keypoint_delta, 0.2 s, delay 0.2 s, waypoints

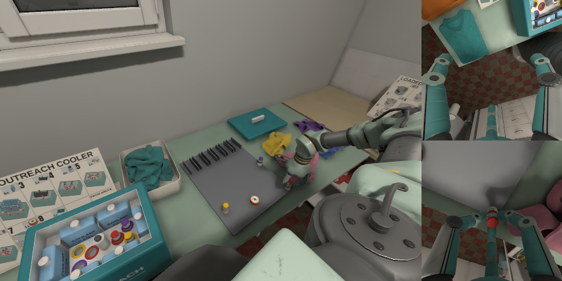R 355 673 482, -1 100 0, 85 0 53, 22, tips 0 -19 146, 16 10 147, -17 10 147. L -605 188 -66, 0 100 0, 79 0 62, 142, tips 0 82 147, 71 -41 147, -71 -41 147. Base. Head -38 41. Camera 730, 0 66 75, 100 0 0

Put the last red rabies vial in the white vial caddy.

R499500501520500510484500488t500509497i488493494m511493494 L500500500499500499499500499 B500500500 E501500
